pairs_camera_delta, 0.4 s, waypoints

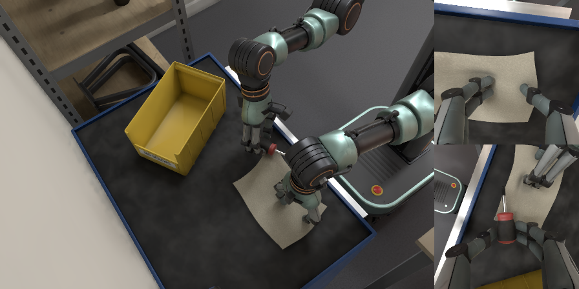R 107 -5 921, 17 70 70, -53 66 -53, 29, tips 0 -24 145, 12 22 147, -12 23 147. L 183 145 888, 8 49 87, 60 68 -43, 44, tips 0 31 145, 12 -31 146, -12 -30 147. Camera 878, -8 -49 -87

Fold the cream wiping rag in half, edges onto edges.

R: position x=-5 y=-10 z=+1 rotation rx=+0.1 ry=+0.0 rz=+0.0 grip=-15 thumb thumb_x=+0 thumb_y=+6 thumb_z=-2 index index_x=+0 index_y=-6 index_z=-1 middle middle_x=+0 middle_y=-6 middle_z=-1 | L: position x=+1 y=+2 z=+4 rotation rx=-0.2 ry=+0.3 rz=-0.2 grip=+1 thumb thumb_x=+0 thumb_y=+0 thumb_z=+0 index index_x=+0 index_y=+0 index_z=+1 middle middle_x=+0 middle_y=-1 middle_z=+1
